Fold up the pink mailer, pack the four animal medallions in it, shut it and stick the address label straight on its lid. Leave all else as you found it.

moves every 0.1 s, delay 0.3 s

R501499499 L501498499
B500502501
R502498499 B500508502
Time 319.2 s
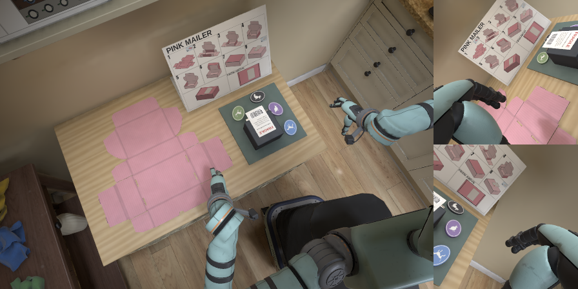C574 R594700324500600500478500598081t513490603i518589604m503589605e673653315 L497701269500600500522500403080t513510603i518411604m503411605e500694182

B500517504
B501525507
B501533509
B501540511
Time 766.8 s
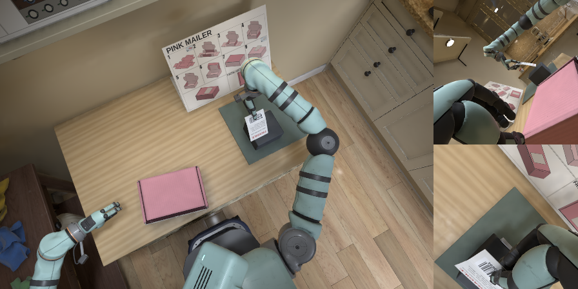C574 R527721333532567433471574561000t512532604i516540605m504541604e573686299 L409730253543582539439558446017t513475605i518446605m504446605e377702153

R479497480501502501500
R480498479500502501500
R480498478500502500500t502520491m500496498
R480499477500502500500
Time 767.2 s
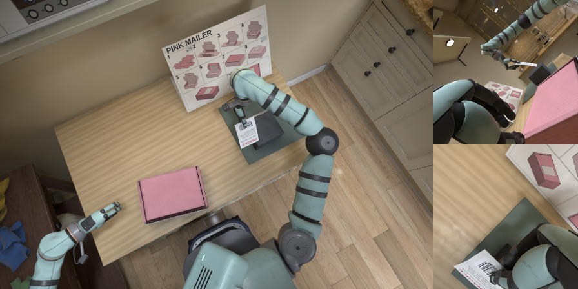C574 R518720326530569434472572563000t512532604i516540605m504541604e572684298 L409730253543582539439558446017t513475605i518446605m504446605e377702153

R480500476499502500500
R479499476499502501500
R478499476500502501500
R479499475500503500500
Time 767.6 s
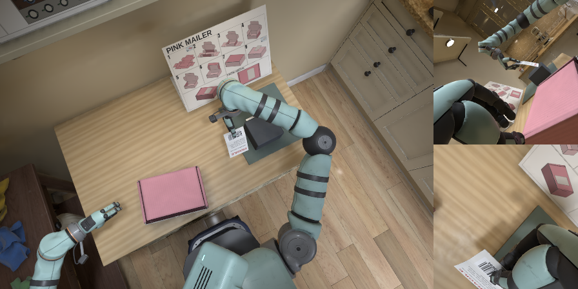C574 R508720317528569434474572564000t512532604i516540605m504541604e569682298 L409730253543582539439558446017t513475605i518446605m504446605e377702153

R479499475499503500500e484500502
R478499477
R479500478500502500500
R480499477500503500500
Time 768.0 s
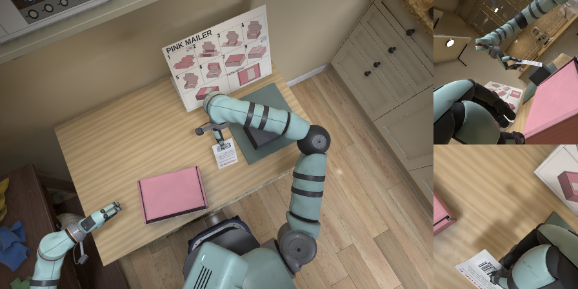C574 R498720306526569433477572565000t512533604i516540605m504541604e564680299 L409730253543582539439558446017t513475605i518446605m504446605e377702153

R481500476
R480500476499502501500
R480499477499503501500
R481499479
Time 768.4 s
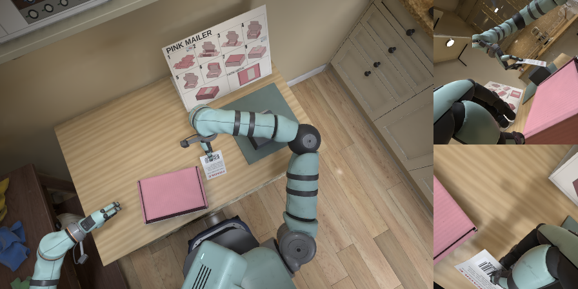C574 R488721296524569431479573565000t512533604i516540605m504541604e557679299 L409730253543582539439558446017t513475605i518446605m504446605e377702153

R481501480500502500500
R480502480
R480502482499502501500
R481501484498503501500e480505499
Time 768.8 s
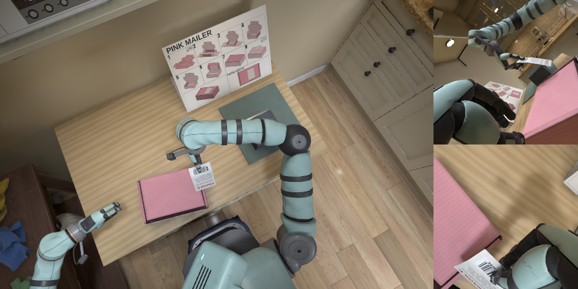C574 R478721286522568430481573565000t512533604i516540605m504541604e549677298 L409730253543582539439558446017t513475605i518446605m504446605e377702153

R483501487e480505498
R485502489499502500500e481504497
R485502489499502500500
R484501490499502500500
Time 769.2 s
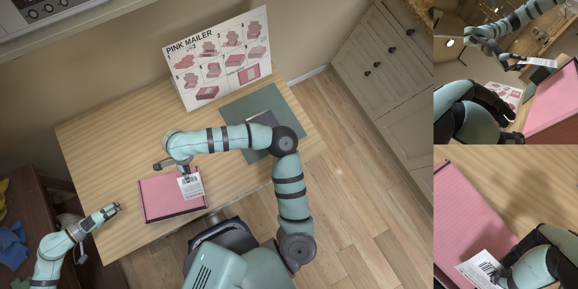C574 R469722279519567429483574565000t512533604i516540605m504541604e540677297 L409730253543582539439558446017t513475605i518446605m504446605e377702153

R486502491499502500500
R489502492
R494500496
hold
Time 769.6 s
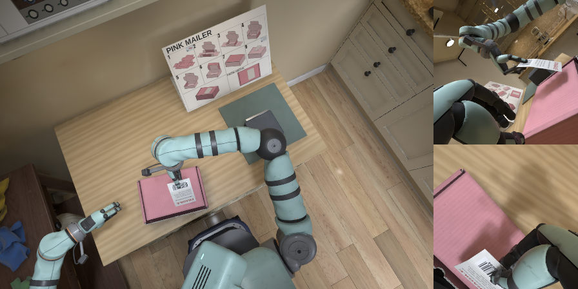C574 R461724274518566427485575564000t512533604i516540605m504541604e532678295 L409730253543582539439558446017t513475605i518446605m504446605e377702153

hold
hold
hold
R501500499
